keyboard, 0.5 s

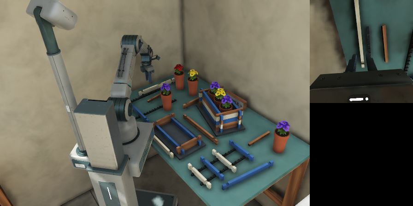R -136 1033 1713, 0 100 -1, 51 -1 -86, 26. Base. Camera 1913, -5 59 81, 100 9 0

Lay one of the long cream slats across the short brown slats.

> a1 f28 s2
